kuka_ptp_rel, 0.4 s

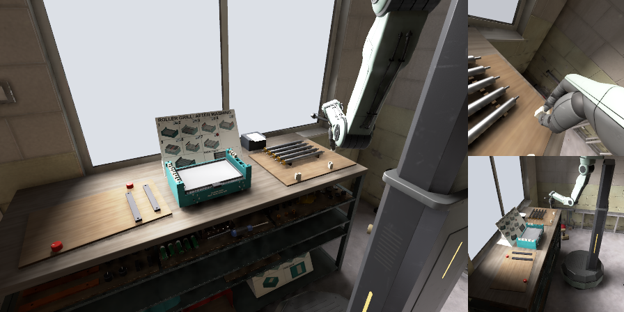R joints 31 15 80 -27 -68 47, 543 -365 96, -1 -1 -100, 28 -96 0, 0, tips 19 45 148, 22 68 149, 8 54 76, -13 52 67. Torso joints 767. Base. Camera -350 574 633, 83 -34 -44, -38 -92 -1

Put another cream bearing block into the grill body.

PTP_REL {A1 -1.52, A2 -5.01, A3 7.67, A4 7.15, A5 2.50, A6 -14.04}
GRIP(0.4)
